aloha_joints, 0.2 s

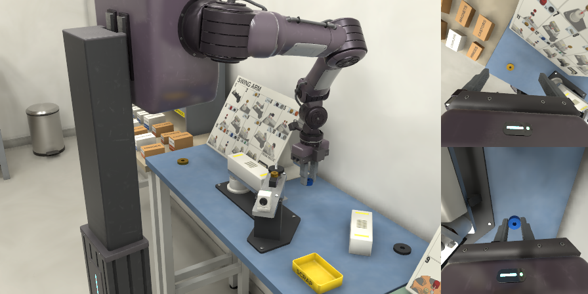R joints 82 8 -127 71 -52 4 -112, 494 -62 91, 0 0 -100, 100 -2 0, 26. L joints 108 76 -123 97 -74 2 -47, 426 447 252, -1 0 -100, 40 -92 0, 110. Torso joints 921. Base. Camera -475 -977 772, 53 75 -40, 82 -58 -1
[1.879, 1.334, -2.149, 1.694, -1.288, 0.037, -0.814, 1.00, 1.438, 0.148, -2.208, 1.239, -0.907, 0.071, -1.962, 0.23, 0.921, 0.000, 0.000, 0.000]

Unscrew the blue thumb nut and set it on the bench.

[1.879, 1.334, -2.149, 1.694, -1.288, 0.038, -0.814, 1.00, 1.341, 0.097, -2.245, 1.108, -0.842, 0.070, -2.005, 0.00, 0.921, 0.000, 0.000, 0.000]
